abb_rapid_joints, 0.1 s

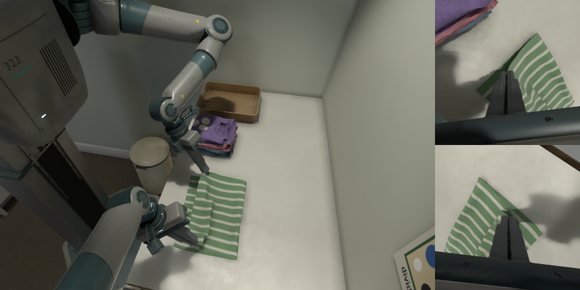R joints 77 42 -120 131 -154 67 -7, 489 -161 52, 43 14 -89, -79 -42 -45, 2. L joints 74 29 -116 133 28 -82 -1, 468 87 64, 45 -9 -89, 78 -43 45, 2. Torso joints 779. Base. Camera 623 -424 772, -14 66 -74, 98 19 -1
T_ROB_R: MoveAbsJ [76.8,42.2,-120.2,131.5,-154.5,67.3,-7.1], vmax, fine, tool0;
T_ROB_R: g_MoveTo 1.8;
T_ROB_L: MoveAbsJ [73.9,29.1,-116.4,132.9,27.8,-82.5,-0.6], vmax, fine, tool0;
T_ROB_L: g_MoveTo 1.8;
Set_torso [778.6];
Set_base [0.0,0.0,0.0];

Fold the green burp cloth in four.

T_ROB_R: MoveAbsJ [74.8,42.1,-121.5,132.3,-159.1,68.1,-5.6], vmax, fine, tool0;
T_ROB_R: g_MoveTo 2.4;
T_ROB_L: MoveAbsJ [71.6,28.2,-117.9,133.4,23.6,-84.9,1.1], vmax, fine, tool0;
T_ROB_L: g_MoveTo 0.3;
Set_base [0.0,-0.1,0.0];
